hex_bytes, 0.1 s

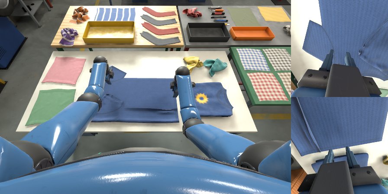R 206 806 469, 0 100 1, 2 -1 100, 40. L -264 806 579, 0 99 14, -19 14 -97, 40. Base. Head 0 62. Camera 1690, 0 88 48, 100 0 0

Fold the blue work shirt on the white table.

80080080080080080092480080080080080080078988C8407D5800800
